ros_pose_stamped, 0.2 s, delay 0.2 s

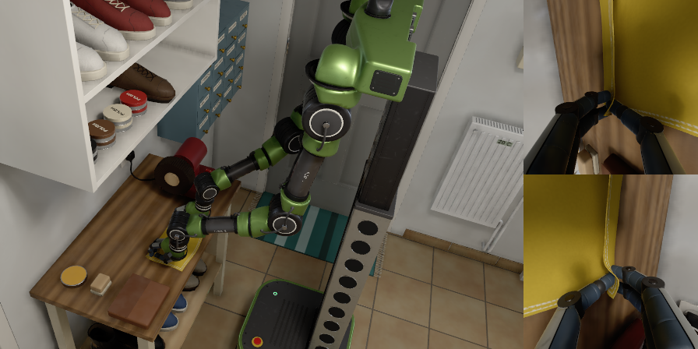R 545 110 28, 69 15 -71, 69 15 71, 0, tips 0 -2 145, 12 6 147, -12 5 146. L 546 269 25, 69 -15 -71, -69 15 -71, 0, tips 0 2 145, 12 -8 147, -12 -5 146. Camera -7 1241 1358, 17 -75 -65, -94 -31 11
right_pose: {position: {x: 0.5454, y: 0.1104, z: 0.0284}, orientation: {x: 0.581, y: 0.718, z: 0.297, w: 0.242}}
right_gripper: {position: 0.0000}
right_thumb: {thumb_x: 0.0000, thumb_y: -0.0018, thumb_z: 0.1446}
right_index: {index_x: 0.0115, index_y: 0.0062, index_z: 0.1470}
right_middle: {middle_x: -0.0115, middle_y: 0.0053, middle_z: 0.1460}
left_pose: {position: {x: 0.5463, y: 0.2693, z: 0.0252}, orientation: {x: -0.579, y: 0.720, z: -0.299, w: 0.238}}
left_gripper: {position: 0.0000}
left_thumb: {thumb_x: 0.0000, thumb_y: 0.0021, thumb_z: 0.1452}
left_index: {index_x: 0.0115, index_y: -0.0079, index_z: 0.1472}
left_middle: {middle_x: -0.0115, middle_y: -0.0054, middle_z: 0.1461}

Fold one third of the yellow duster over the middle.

right_pose: {position: {x: 0.5409, y: 0.0783, z: 0.0336}, orientation: {x: 0.582, y: 0.718, z: 0.296, w: 0.240}}
right_gripper: {position: 0.0203}
right_thumb: {thumb_x: 0.0000, thumb_y: -0.0187, thumb_z: 0.1455}
right_index: {index_x: 0.0115, index_y: 0.0173, index_z: 0.1467}
right_middle: {middle_x: -0.0115, middle_y: 0.0173, middle_z: 0.1470}
left_pose: {position: {x: 0.5426, y: 0.3009, z: 0.0319}, orientation: {x: -0.579, y: 0.721, z: -0.297, w: 0.238}}
left_gripper: {position: 0.0202}
left_thumb: {thumb_x: 0.0000, thumb_y: 0.0190, thumb_z: 0.1456}
left_index: {index_x: 0.0115, index_y: -0.0166, index_z: 0.1468}
left_middle: {middle_x: -0.0115, middle_y: -0.0174, middle_z: 0.1468}
